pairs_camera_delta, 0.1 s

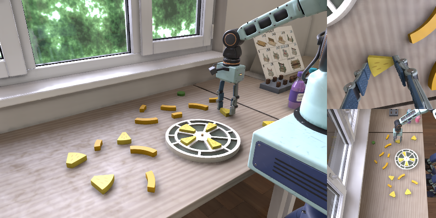R 262 -8 1053, 0 91 42, -60 -34 73, 53. Base. Camera 466, 0 -91 -42

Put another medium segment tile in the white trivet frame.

position x=+0 y=+0 z=+0 rotation rx=+0.1 ry=+0.0 rz=+0.0 grip=-7
